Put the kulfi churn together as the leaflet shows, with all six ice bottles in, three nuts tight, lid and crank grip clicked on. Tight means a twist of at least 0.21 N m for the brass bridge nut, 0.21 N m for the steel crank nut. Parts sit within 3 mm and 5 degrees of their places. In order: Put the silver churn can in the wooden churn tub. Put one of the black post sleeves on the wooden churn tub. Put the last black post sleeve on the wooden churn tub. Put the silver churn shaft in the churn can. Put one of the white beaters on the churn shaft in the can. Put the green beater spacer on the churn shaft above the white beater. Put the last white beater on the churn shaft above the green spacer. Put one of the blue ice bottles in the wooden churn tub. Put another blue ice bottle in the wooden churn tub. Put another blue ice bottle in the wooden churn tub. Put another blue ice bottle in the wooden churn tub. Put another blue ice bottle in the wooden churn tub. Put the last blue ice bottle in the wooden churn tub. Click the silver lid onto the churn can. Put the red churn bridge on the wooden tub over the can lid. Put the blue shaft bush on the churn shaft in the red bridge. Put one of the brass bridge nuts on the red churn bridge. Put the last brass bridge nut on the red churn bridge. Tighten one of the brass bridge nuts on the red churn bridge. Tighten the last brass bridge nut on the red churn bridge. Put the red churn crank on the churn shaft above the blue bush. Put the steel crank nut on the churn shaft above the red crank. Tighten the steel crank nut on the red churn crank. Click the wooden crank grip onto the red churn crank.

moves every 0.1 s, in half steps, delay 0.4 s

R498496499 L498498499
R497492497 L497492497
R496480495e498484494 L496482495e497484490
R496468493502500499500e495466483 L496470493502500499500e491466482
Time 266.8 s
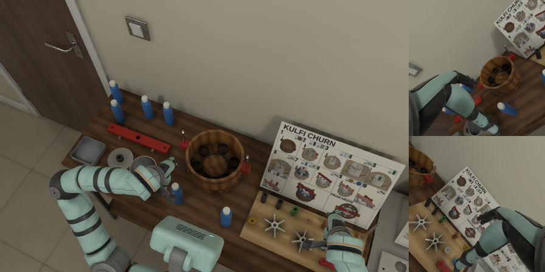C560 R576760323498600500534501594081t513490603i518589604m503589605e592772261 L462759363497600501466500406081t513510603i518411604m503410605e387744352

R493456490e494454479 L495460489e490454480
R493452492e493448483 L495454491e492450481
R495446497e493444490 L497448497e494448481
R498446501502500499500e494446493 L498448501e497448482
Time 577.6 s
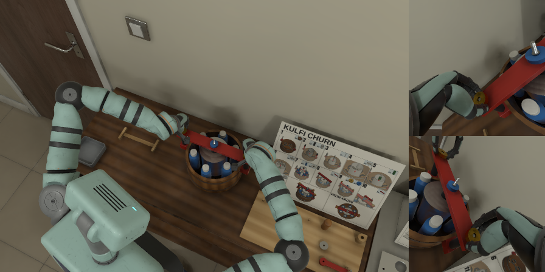C560 R526787397499600499499501600022t510521604i518556605m503556604e545745302 L467788424497600501458500409022t513478604i518443605m503444605e387716411

R498496499499602498500t506516496i499487497m500496499 L499498502498608499500t500488497
R496496499498604499500t505519494i499485496m500495499 L498498501498612499500t499486497i499509498
R498496501498606499500t505520494i499484495 L498498501498614499500m501505498
R498496501499594496500t504519494 L500498500498600499500
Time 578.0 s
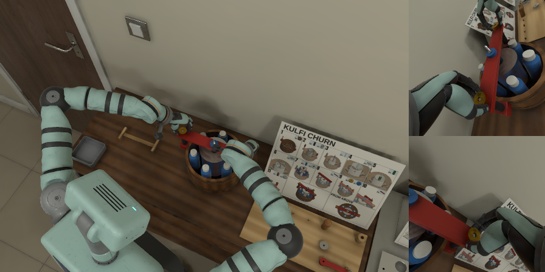C560 R526787396498600500570501572023t511521604i518558605m503557604e539735311 L467788424498600503404499472022t513478604i518443605m503444605e372727415

R498496499499552496500t505518495i498486496 L499498498498556499500t498489497
Rt506517495i499487496m500496499 L499498498498518501500t498490497
R498496499500502500500t506516496 Li499510498
Rt505515496i499488497m500497499 Lt499489497
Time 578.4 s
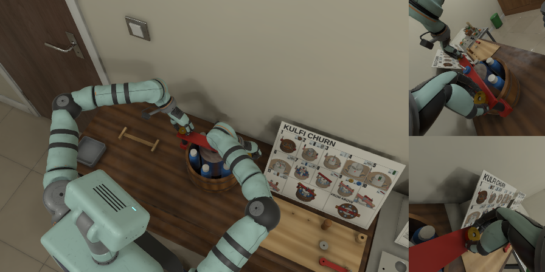C560 R526787396498600502600502501023t512522604i519557606m503556604e524727326 L467788424501600503415499552023t513478604i518441605m503443606e378740419

R498496499498496501500t503510498i499492498m500498499 L499498498501496502500t499493498i500506499m500504499
R499496498498484501500t501502500i500498500m500499500 L498496499501484502500t500498500i500501500m500501500
R499496498500464500500t500499500i500501500m500501500 L498498499500462500500t501500500i500499500m500499500
R498498499500430500500t500499500i500501500m500502500 L498498499500426500500t501501500i500498500m500499500
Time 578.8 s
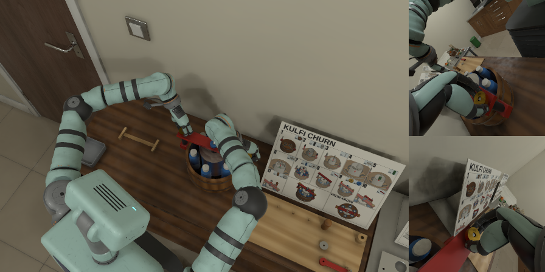C560 R526787396500600502598501478023t513522604i518558606m503556605e518726330 L468788424503600502431500572023t513478604i518442605m503443605e384743419

R498498499500404500500t499498500i500502500m500502500 L498498499501400502500t501502500i500498500m500498500
R499496496500396500500t499497500i500502500m500502500 L499496496500392500500t500503500i500498500m500498500e460444485
R501498496501394502500t500495500i500505500m501505500 L501496496499390498500t500505500i499496499m500495499
R501498498501394502500i500503500m501505500 L499496496499392498500
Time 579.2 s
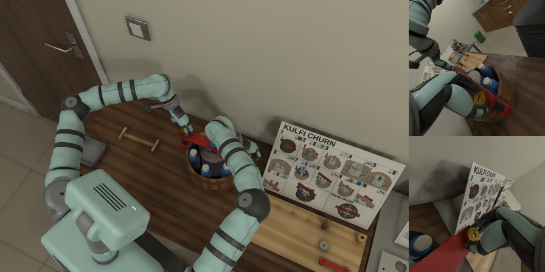C560 R526787396499600501600501492025t513520605i518559606m503557605e522726328 L468788424502600502421500561025t512479605i518441606m503442606e381742419

R501498498501394502500 L499496496500392500500t500503500i499498500m500497500
R501498498501394502500m500501500 L501496496502390499500i500501500
R501498498501392502500m500499500 L501498498502386499500
R503498497501390502500m500499500 L502496499502386499500
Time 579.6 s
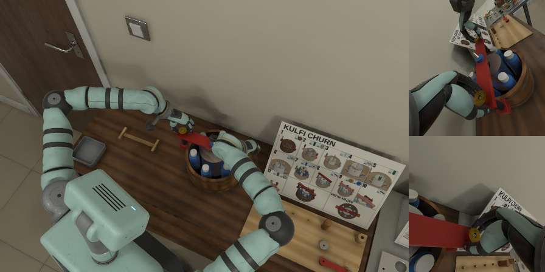C560 R525787396499600500577501563031t512518605i518562606m503561605e537733314 L467788424498600503401499487031t513482604i518437606m503439606e372731416

R502498499501390502500 L501496498502386501500
R500498500501390504500 L501496498502386501500
R498498499501398504500 L499496498503394503500
R496498499502436501500 L497494497503434503500m500502499
